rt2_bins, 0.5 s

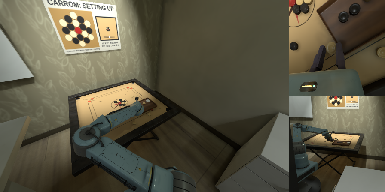R 631 -1 550, 68 -11 -72, -17 -99 0, 30. Base. Camera 22 152 1127, 77 -30 -56, -36 -93 0

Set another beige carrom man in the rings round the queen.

0 203 170 126 128 128 128 170 128 128 128
